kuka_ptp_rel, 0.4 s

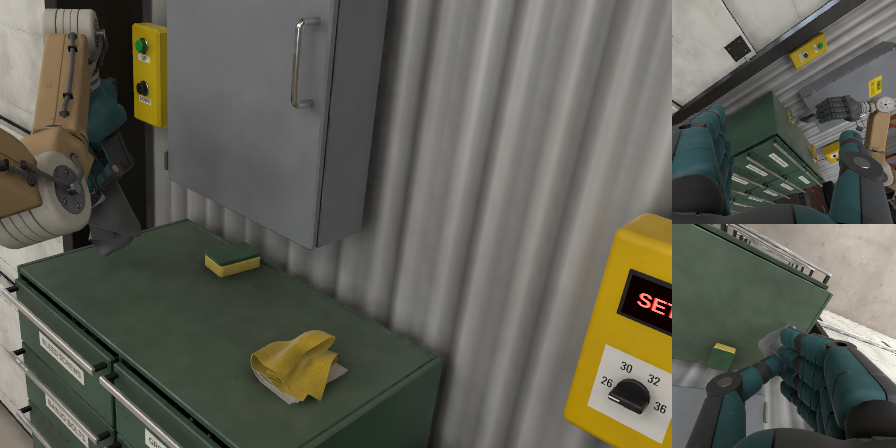R joints 37 26 86 25 -104 -58, 649 -334 204, 31 -1 -95, 37 92 11, 0, tips 0 -16 178, 43 5 182, 14 5 182, -14 6 182, -43 5 182. L joints 32 17 34 114 -74 36, 646 133 100, 42 -91 -3, -44 -23 87, 156, tips 0 96 180, 43 -93 184, 14 -93 184, -14 -93 184, -43 -93 184. Torso joints 740. Camera -474 -667 634, 91 -8 -40, -4 -99 9

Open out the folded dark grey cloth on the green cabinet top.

R: PTP_REL {A1 -2.22, A2 1.60, A3 4.74, A4 1.06, A5 1.42, A6 15.42}
